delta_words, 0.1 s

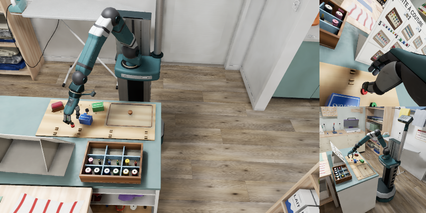R -407 1038 842, 0 100 -1, -49 -1 -87, 30, tips 15 24 125, 21 69 125, 4 69 125. Base. Camera 1133, 4 73 68, 100 -6 0

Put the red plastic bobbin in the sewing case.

R left 24 down 12 away 16 cw 3 close 1t500501500i500500500m500499500 B500500500
